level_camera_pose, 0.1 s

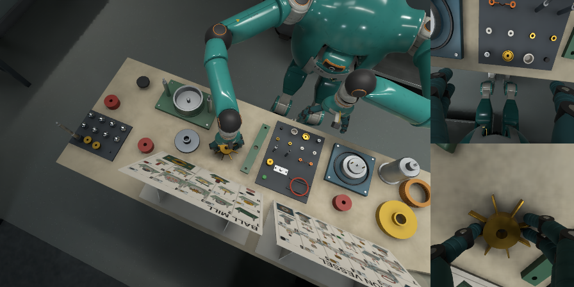R 44 901 312, 0 100 0, 97 0 24, 56, tips 0 -37 145, 12 36 146, -12 36 147. L 379 778 364, 0 100 0, -94 0 34, 126, tips 0 75 145, 12 -74 147, -12 -74 147. Base. Camera 917, 0 94 34, 100 0 0
R511725328500600500597500524056t500500500i500500500m500500500 L595694341500600500406500534126t500500500i500500500m500500500 B500500500

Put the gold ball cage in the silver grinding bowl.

hold
